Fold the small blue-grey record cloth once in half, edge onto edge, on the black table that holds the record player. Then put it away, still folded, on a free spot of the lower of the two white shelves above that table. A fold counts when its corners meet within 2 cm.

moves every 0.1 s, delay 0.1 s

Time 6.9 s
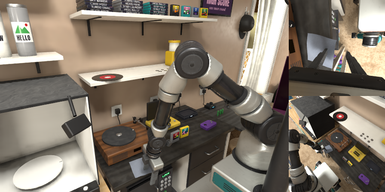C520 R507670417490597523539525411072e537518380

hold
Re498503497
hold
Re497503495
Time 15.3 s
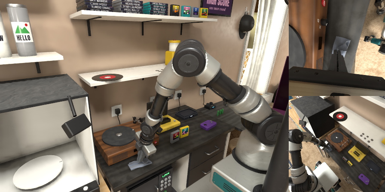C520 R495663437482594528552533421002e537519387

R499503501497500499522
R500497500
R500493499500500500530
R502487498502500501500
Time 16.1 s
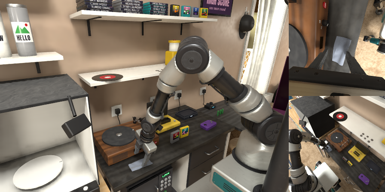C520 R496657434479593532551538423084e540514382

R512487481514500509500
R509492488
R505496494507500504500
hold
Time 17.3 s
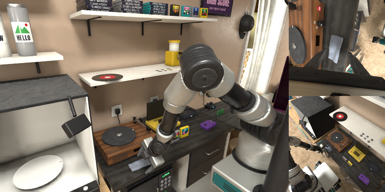C520 R500662427472582549541557429084e537525357

R502528494505505503500
R501523496503503502500
R501519498502502501500
R499516500
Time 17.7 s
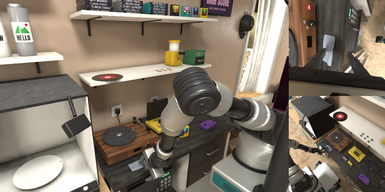C520 R501671426472579554537561430084e533536349

R499514500
hold
R500505500
R502503497502499501500
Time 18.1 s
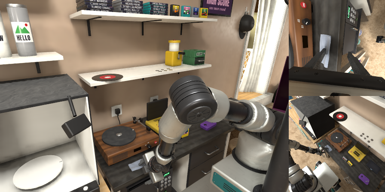C520 R500674426472579555536562430085e531539348

R505504494505498503500e502512484
R509505489509496505500
R512506485512495506500
R514506483513494507500
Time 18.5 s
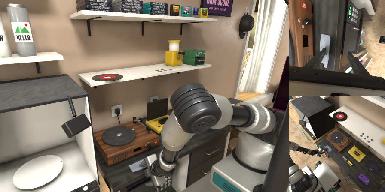C520 R502675423466572560535569437085e533545340

R514506482513494507500
R513505484512494507500
R510503487510495506500
R504493495
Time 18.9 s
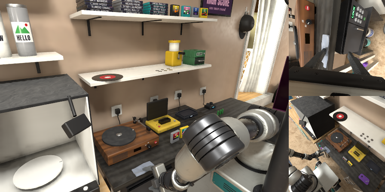C520 R506676418457560567532580450085e540558324

R498484504503499502485
R493481512
R491484515500500500471
R493488511
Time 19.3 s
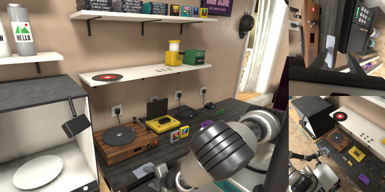C520 R505671421455557569531582452054e540556325

R497488505500500500488
R501488499
R502489496500500500488
R503491496
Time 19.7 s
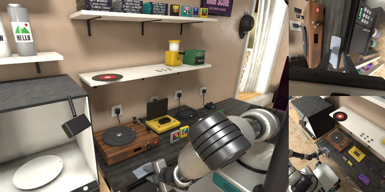C520 R504667421455557568531582452030e541552325

R503493496500500500487
R502495497
R501497497
hold
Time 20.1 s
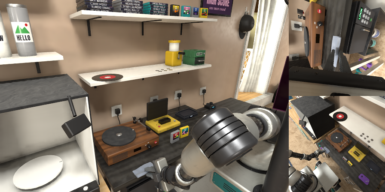C520 R505665420455557568531582452017e542550325

hold
hold
R500500500500500500489
hold
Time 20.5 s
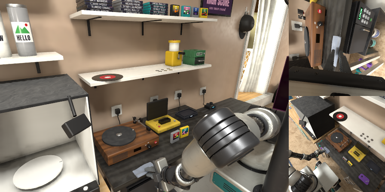C520 R505665420455557568531582452016e542550324

R500499500
hold
hold
hold
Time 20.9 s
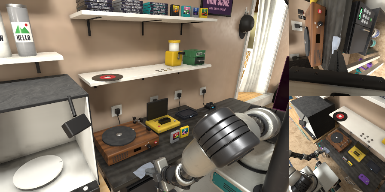C520 R505665420455557568531582452002e543550324

R500498501
R498492503498500498500
R496484506495500496500
R494475510492500495500
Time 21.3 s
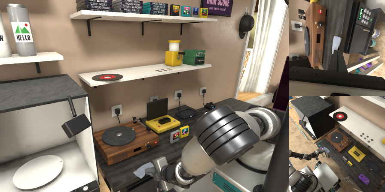C520 R505663421456559567533581450002e542546327

R491470514490500494500
R487465519490500493500
R484462525490500493500
R483463527491500494500
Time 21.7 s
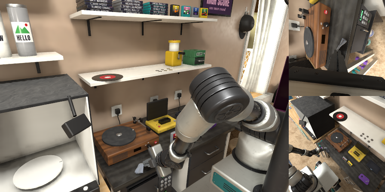C520 R501653426460569560538572442002e542527341

R485466526492500495500
R489477519
R494486510497500498500
hold
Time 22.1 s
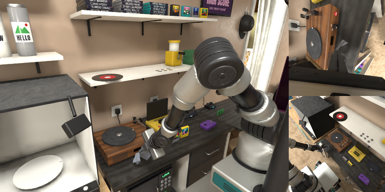C520 R497644433464575555541566437002e545516353

hold
hold
hold
hold
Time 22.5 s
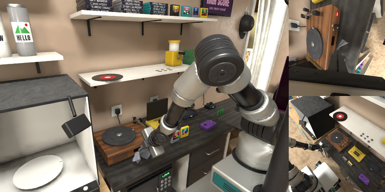C520 R497644433464576555542565437002e546515353

hold
hold
hold
hold
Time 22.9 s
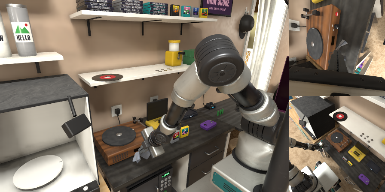C520 R497644433464576555542566437002e546515353

hold
hold
hold
hold
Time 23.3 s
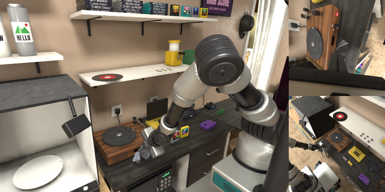C520 R497644433464576555542566437002e546515353

R499501500e499504495
Re499507488
Re499510483
R500500500e499511481
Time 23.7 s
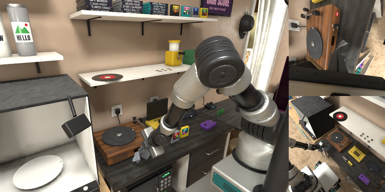C520 R497644433464576555542566437002e545517350

Re499512481
Re500512482
Re500512482
Re500512483
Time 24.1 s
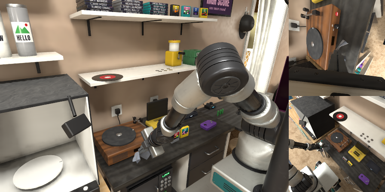C520 R497644433464576555542565437002e545521345

R501492508499500500500
R501482518498500499500
R502469531497500499500
R502460540497500498500
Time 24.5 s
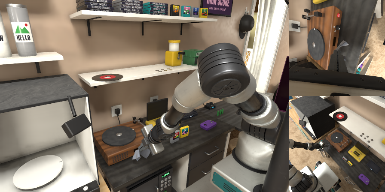C520 R497639437465577553542564436002e546517349

R503452545497500498500
R504447548496500497500
R505443547
R506439545
